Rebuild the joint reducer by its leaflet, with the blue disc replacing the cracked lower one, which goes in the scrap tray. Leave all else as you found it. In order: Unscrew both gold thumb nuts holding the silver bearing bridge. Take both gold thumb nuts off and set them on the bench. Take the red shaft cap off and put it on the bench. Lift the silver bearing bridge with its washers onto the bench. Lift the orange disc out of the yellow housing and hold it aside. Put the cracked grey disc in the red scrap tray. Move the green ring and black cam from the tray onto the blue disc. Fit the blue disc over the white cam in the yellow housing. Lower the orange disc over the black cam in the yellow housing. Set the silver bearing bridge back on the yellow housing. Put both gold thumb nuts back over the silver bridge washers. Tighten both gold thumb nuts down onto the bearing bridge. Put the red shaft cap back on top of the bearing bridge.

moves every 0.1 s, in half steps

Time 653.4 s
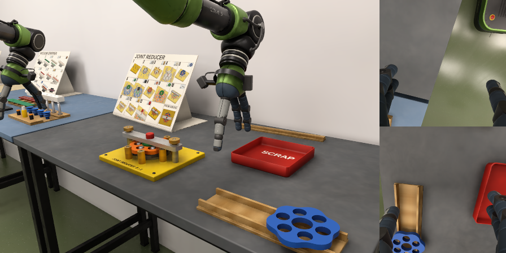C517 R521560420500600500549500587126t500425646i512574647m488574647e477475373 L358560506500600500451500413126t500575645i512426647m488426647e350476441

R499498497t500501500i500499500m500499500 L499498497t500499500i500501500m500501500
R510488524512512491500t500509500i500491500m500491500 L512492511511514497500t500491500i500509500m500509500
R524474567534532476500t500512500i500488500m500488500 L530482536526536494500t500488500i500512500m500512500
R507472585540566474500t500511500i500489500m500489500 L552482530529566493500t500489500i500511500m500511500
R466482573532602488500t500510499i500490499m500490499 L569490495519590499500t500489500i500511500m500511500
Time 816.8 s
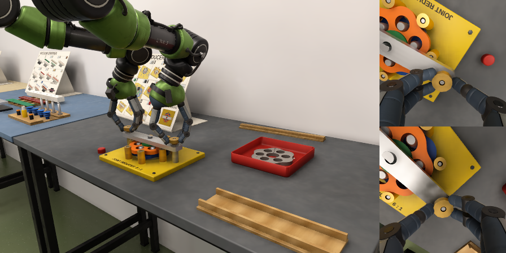C517 R487570449509600499598492517020t500480646i512517646m488518647e455486381 L450571481508600496405509531021t500520645i512482647m488483646e391485436

R501498498503660502500 L498498499503658502500
R503498499503660502500 L498498499502658501500
R503500499504660500500 L498498499502658501500
R501500498504660500500 L499498497503658499500
R502498497505656498500 L499498497504656498500
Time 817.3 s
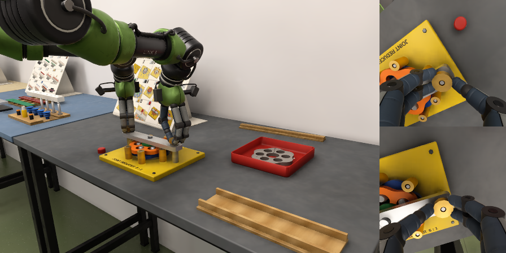C517 R487570449503600492552491415020t500480646i512516646m488518647e447494368 L450571481499600491493509599021t500520645i512482647m488483646e378494428

R501498498505640498500 L499498497502638497500
R501498498505616498500 L499498497502614497500
R501498498504576498500 L498498499502576497500
R501498498504542498500
hold
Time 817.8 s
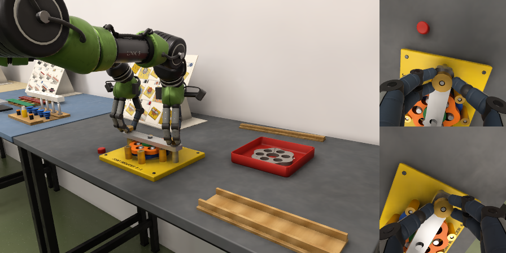C517 R487570449498600493482493402020t500480646i512516646m488518647e442497362 L451571481495600495561507579021t500520645i512483647m488483646e370497426

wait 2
R498498499
Lt500485495i500513495m500511496
Rt500513495i500492497m500490497 Lt500489496i500510496m500509497
Rt500505499i500497499m500497499 Lt500496499i500503499m500503499
R498496499500496500500t500499500i500501500m500501500 L497496498498494499500t500501500i500499500m500499500
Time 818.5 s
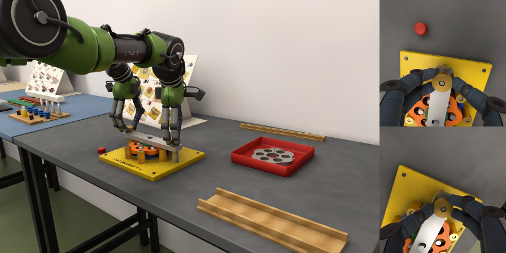C517 R487570449498600494480493402021t500480646i512517647m488518647e441497362 L451571481495600495563507578021t500521645i512482647m488482646e370497426

R498496499500472500500t500498500i500502500m500502500 L497496498498470499500t500502500i500498500m500498500
R497498498500440500500t500497500i500503500m500503500 L497496498498440499500t500503500i500497500m500497500
R497498498500402500500t500496500i500504500m500504500 L497498498498402499500t500504500i500496500m500496500
R497498498500372500500t500494500i500507500m500506500 L497498498500374500500t500505500i500494500m500494500
R498498499500354500500t500494500 L498498499500354500500
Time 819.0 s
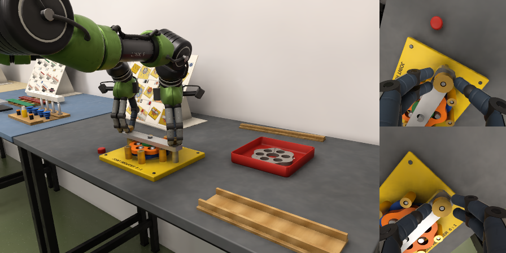C517 R487570448502600492523492403031t500474646i512522647m488523647e444496364 L450571481498600492524508597031t500526645i512477647m488477646e373496426

R497498501502346501500t500498500 L500498500502346501500t500502500m500497500
R497496501501344503500 L500496500502342501500t500499500
R497496501501342503500t500502500 L497496501501342503500
R497496498501342503500 L496496500501342503500t500499500
R495496497498342503500 L494496499500342504500
